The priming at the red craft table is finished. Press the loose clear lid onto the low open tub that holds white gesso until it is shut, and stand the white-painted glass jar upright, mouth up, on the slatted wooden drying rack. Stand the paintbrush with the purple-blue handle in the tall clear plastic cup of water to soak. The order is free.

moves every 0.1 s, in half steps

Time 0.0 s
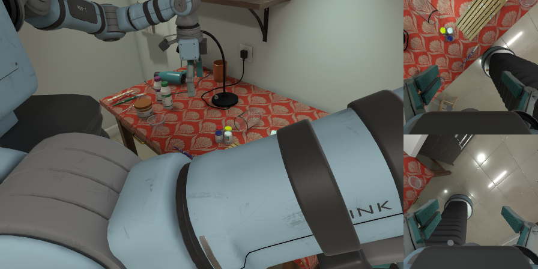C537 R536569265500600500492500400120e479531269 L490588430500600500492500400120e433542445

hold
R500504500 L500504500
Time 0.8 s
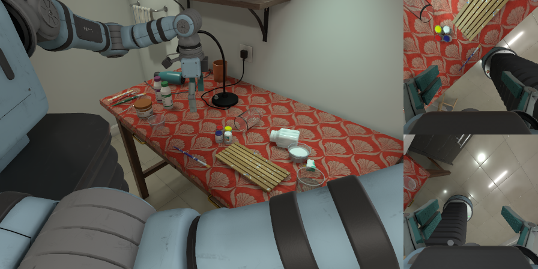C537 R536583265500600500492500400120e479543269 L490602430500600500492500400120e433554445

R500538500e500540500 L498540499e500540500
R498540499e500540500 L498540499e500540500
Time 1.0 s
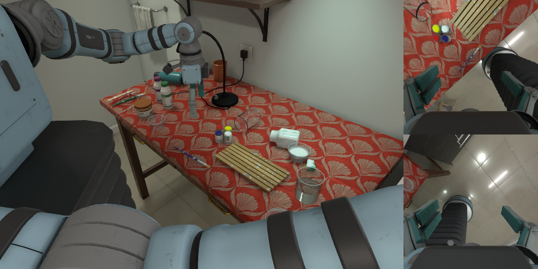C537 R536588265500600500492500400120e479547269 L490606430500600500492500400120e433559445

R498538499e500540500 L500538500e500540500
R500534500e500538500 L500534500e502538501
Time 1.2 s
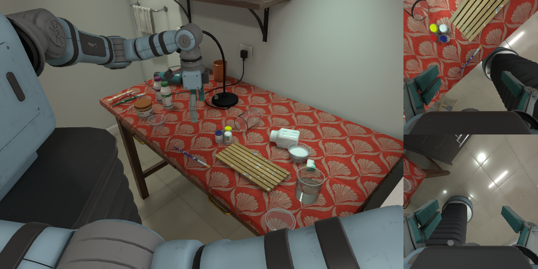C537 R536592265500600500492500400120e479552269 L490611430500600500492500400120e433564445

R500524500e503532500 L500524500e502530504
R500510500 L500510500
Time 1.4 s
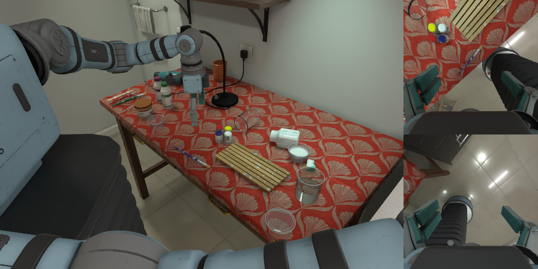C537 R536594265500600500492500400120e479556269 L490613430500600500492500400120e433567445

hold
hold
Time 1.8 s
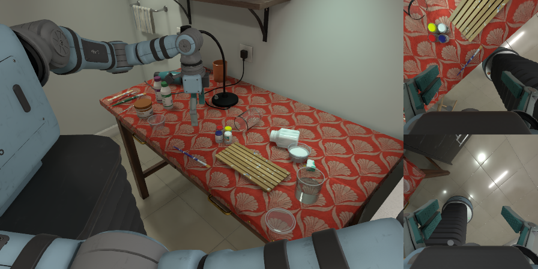C537 R536594265500600500492500400120e479555269 L490613430500600500492500400120e433567445

R500502500 L495512503500506500460
L487524507500514500460
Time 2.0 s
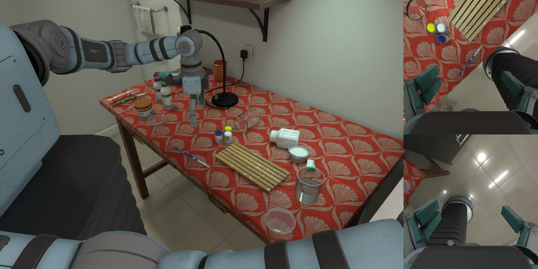C537 R536594265500600500492500400120e479556269 L489615431500600500489500401117e432567446

L476538514500524500460
L469552519500534500460
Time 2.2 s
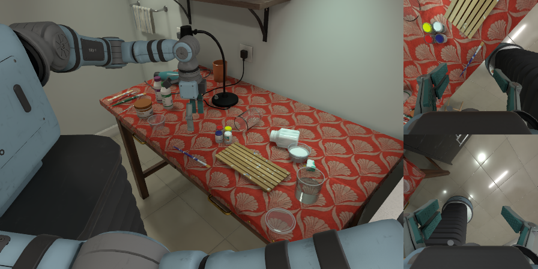C537 R536594265500600500492500400120e479556269 L486620432500600500478500402083e429564448

L461564523500542500460
L457570525500546500460
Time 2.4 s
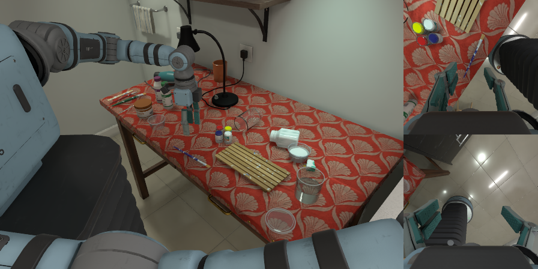C537 R536594265500600500492500400120e479556269 L481627435500600500462500408048e425561449

L456574526500546500467
L460572524501544498500
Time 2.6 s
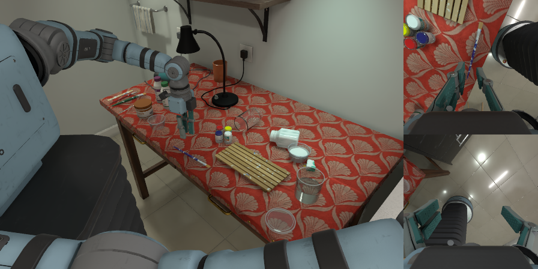C537 R536594265500600500492500400120e479556269 L477636438500600500446500416024e422559450

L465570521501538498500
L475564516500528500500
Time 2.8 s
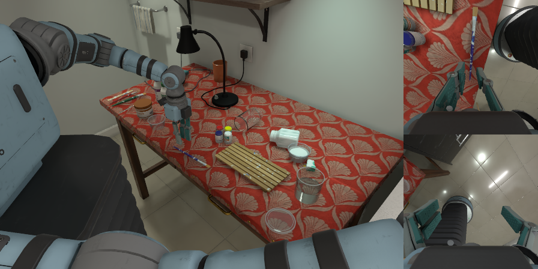C537 R536594265500600500492500400120e479556269 L473644440500600500435500424024e419562449

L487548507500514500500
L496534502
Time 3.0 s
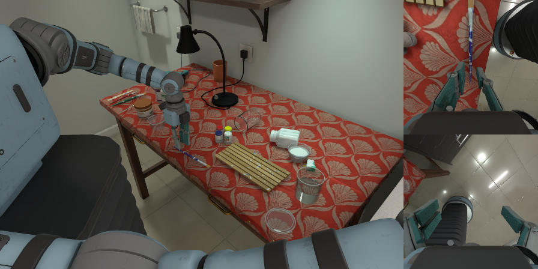C537 R536594265500600500492500400120e479556269 L472649441500600499432499427024e417568447

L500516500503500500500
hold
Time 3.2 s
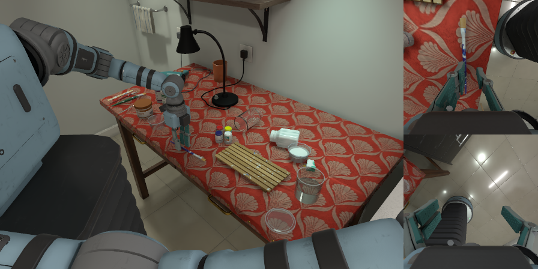C537 R536594265500600500492500400120e479556269 L472650441500600500432500427024e416571446

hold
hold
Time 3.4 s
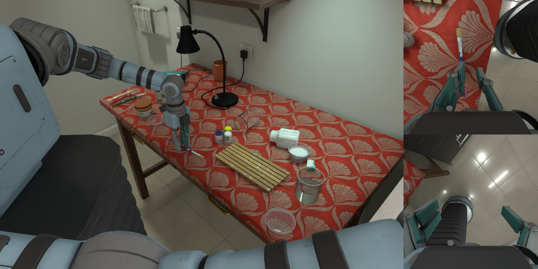C537 R536594265500600500492500400120e479556269 L472650441500600500432500427024e416571446

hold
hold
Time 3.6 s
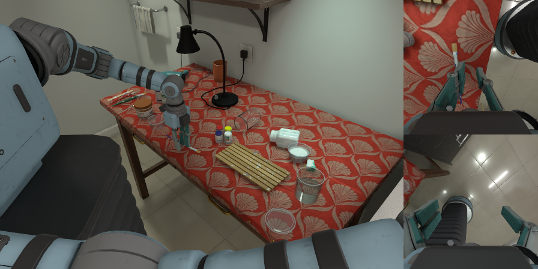C537 R536594265500600500492500400120e479556269 L472650441500600500432500427024e416571446

hold
L494490511
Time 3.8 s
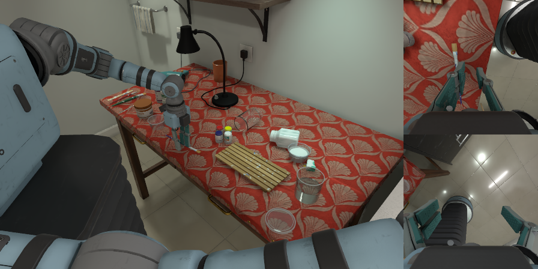C537 R536594265500600500492500400120e479556269 L472650441500600500432500427024e416571446

L489480527
L481484546500498500500
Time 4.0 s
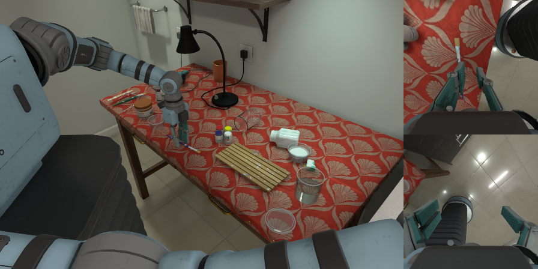C537 R536594265500600500492500400120e479556269 L471647445500600500432501427024e417565449

L474496561
L479508555
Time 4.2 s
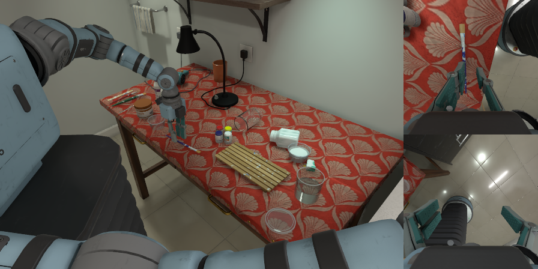C537 R536594265500600500492500400120e479556269 L468648452501600500432500426024e418557451

L488516534500498500500
L493514515
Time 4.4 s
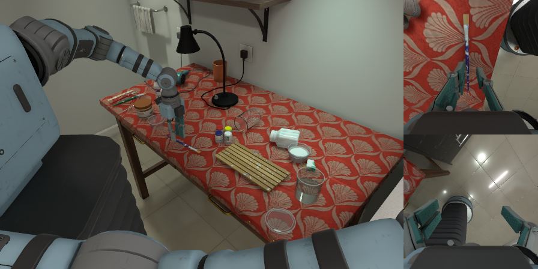C537 R536594265500600500492500400120e479556269 L467650455501600499433500426024e417557451

L496506505502500501500
hold
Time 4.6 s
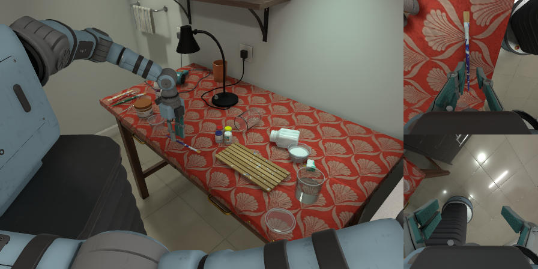C537 R536594265500600500492500400120e479556269 L467650455500600500433500426024e417559451

hold
L494500511500498500500
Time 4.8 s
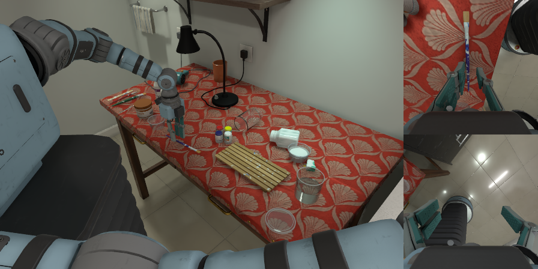C537 R536594265500600500492500400120e479556269 L467650455500600500433500426024e417559451

L490504523
L491516521502498501500
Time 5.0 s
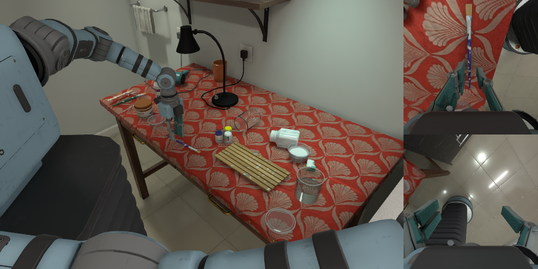C537 R536594265500600500492500400120e479556269 L465651458500600500434500425024e417558451

L493528512
L496530505
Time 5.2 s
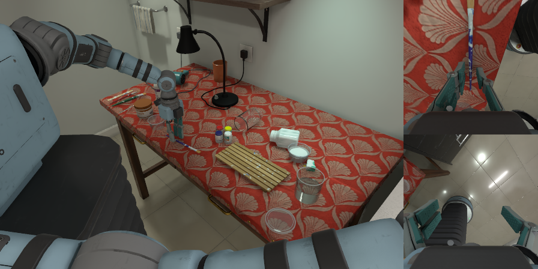C537 R536594265500600500492500400120e479556269 L465654459499600500434499425024e416563449

L500524500
L501514498501500498500
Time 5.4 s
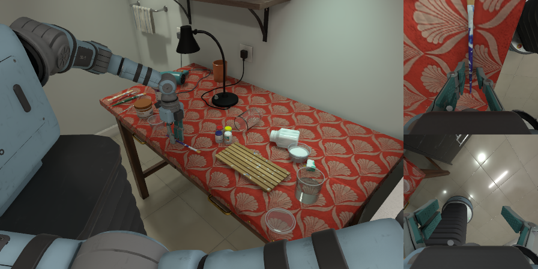C537 R536594265500600500492500400120e479556269 L465656459499600500434500425024e415567448

hold
hold
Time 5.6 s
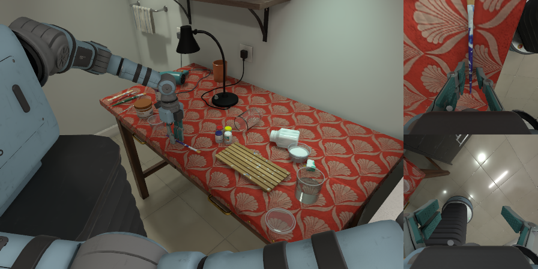C537 R536594264500600500492500400120e479556269 L465656459500600500434500425024e415567447

hold
L501504498500500500490
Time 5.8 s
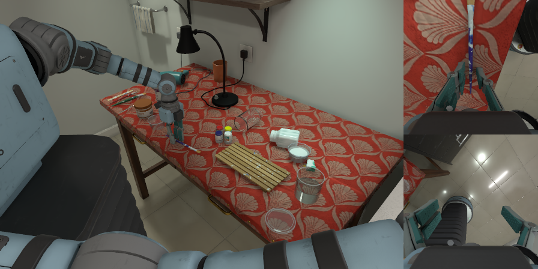C537 R536594265500600500492500400120e479556269 L465656459500600500434500425024e415567447

L501504498500500500490
L500504500500500500490
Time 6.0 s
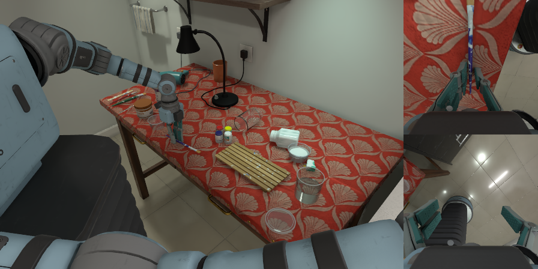C537 R536594264500600500492500400120e479556269 L465656459500600500434500425014e415567447

L500504500500500500484
hold
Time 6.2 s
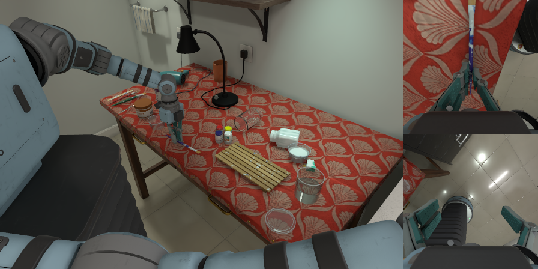C537 R536594264500600500492500400120e479556269 L465657459500600500434500425007e415568447

hold
hold
hold
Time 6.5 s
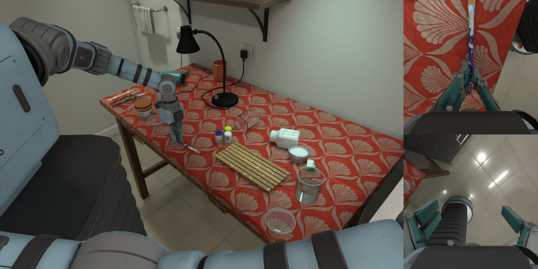C537 R536594264500600500492500400120e479556269 L465657459500600500434500425007e415567447

L500486500
L501468496498496499500
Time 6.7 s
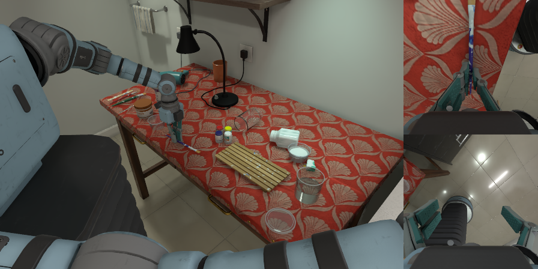C537 R536594265500600500492500400120e479556269 L465655459500600501434501425007e415566448

L500462477497482495500
L502466453493468492500
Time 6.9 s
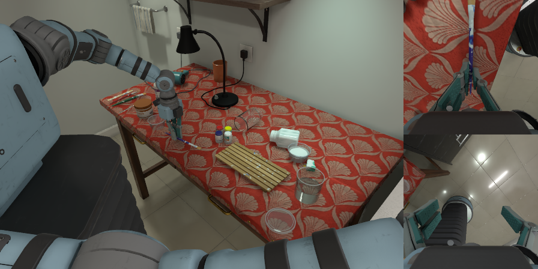C537 R536594265500600500492500400120e479556269 L465651457503600501439502421007e416557451

L505482430488458493500
L510498416483450492500
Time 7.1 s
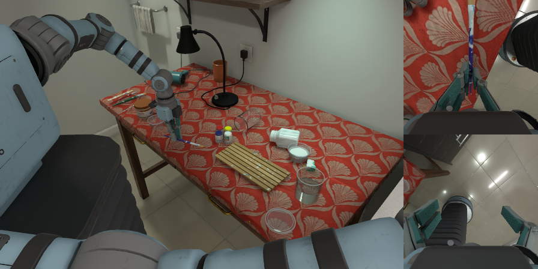C537 R536594265500600500492500400120e479556269 L466649450506600498452501412007e420549453

L518504417483448489500
L522504415483450489500
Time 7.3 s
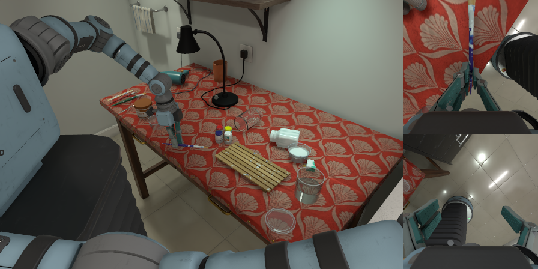C537 R536594264500600500492500400120e479556269 L467650441510599495470498405007e418552452

L530504411480450489500
L535502411480450489500
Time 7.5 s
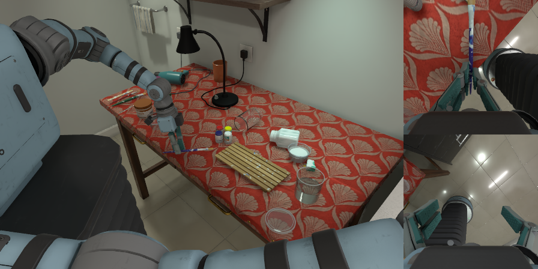C537 R536594265500600500492500400120e479556269 L470650432515598490489492401007e413560450

L541498413481450492500
L548494411479450491500
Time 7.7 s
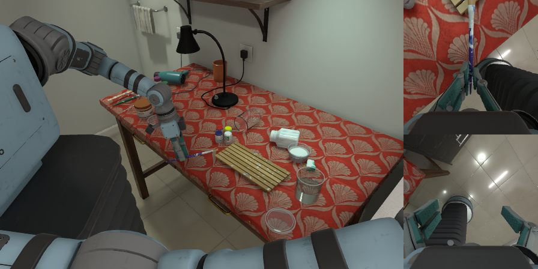C537 R536594265500600500492500400120e479556269 L475650422520597487507485401007e411570446

L554492413478450493500
L556488417477452494500
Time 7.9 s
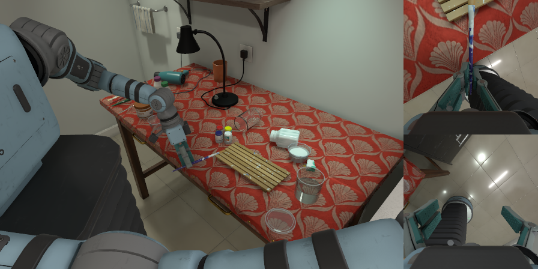C537 R536594265500600500492500400120e479556269 L480649412525595484526477406007e410580439

L559484419477454494500
L564480423475454496500
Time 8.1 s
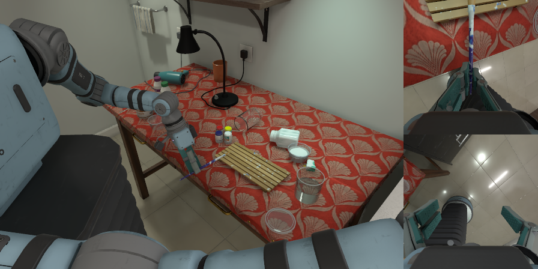C537 R536594265500600500492500400120e479556269 L487648403530593480542469415007e412590431

L569476427474454494500
L572472429473454496500
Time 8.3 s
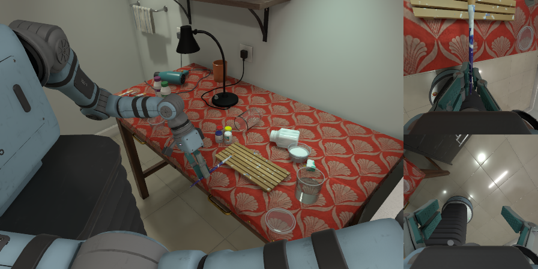C537 R536594265500600500492500400120e479556269 L495645395535591477556460427007e416596423

L575468435471456498500
L575466442471456498500
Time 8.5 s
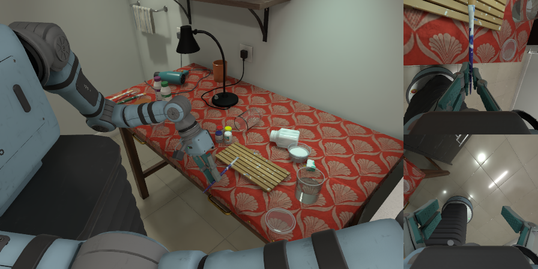C537 R536594265500600500492500400120e479556269 L503642388539588474567453443007e422601415

L578462447470456499500
L579460453469458501500
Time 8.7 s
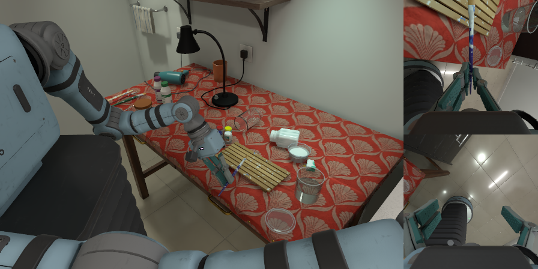C537 R536594265500600500492500400120e479556269 L511638382544585471576448461007e429604408

L581456460467458499500
L581452465466458501500
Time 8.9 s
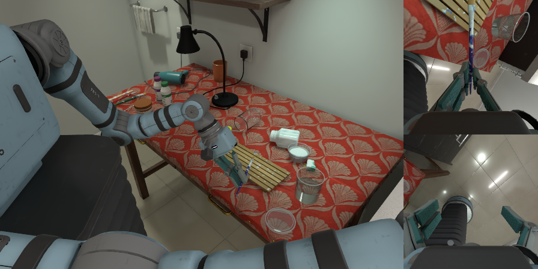C537 R536594265500600500492500400120e479556269 L520633377548582468581445480007e436604403

L581452472466458501500
L581452478464460500500
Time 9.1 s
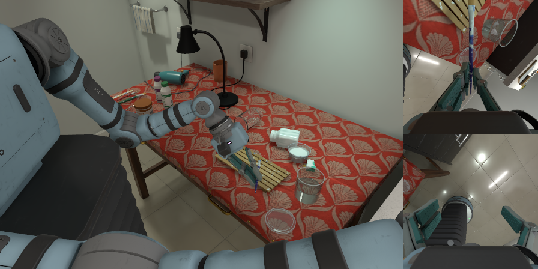C537 R536594265500600500492500400120e479556269 L529628373552578465583445500007e443603399

L581452485463460501500
L577452493462462503500
